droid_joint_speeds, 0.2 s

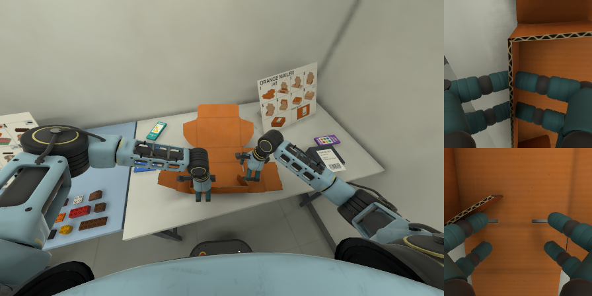R joints 25 36 -43 102 54 -86 44, 431 -136 43, 1 26 -97, 100 -4 0, 59, tips 19 -38 120, 19 38 120, -19 38 120, -19 -38 120. L joints 81 24 -115 106 75 -65 -96, 356 50 38, -4 -1 -100, 100 -4 -4, 0, tips 19 3 105, 19 -10 106, -19 -10 105, -19 3 104. Torso joints 760. Base. Head -4 54. Camera 125 -5 651, 59 -4 -81, -7 -100 0

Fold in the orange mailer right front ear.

[-0.05, -0.08, -0.09, 0.22, -0.13, -0.07, 0.25, 0.47, 0.000, 0.000, 0.000, 0.000, 0.000, 0.000, 0.000, 0.000, 0.000, 0.000, 0.000, 0.000, 0.00, 0.00, 0.00, 0.00, 0.00, 0.00, 0.00, 1.00, 0.000, 0.000, 0.000, 0.000, 0.000, 0.000, 0.000, 0.000, 0.000, 0.000, 0.000, 0.000, 0.000, 0.000, 0.000, 0.00, 0.00, 0.00]
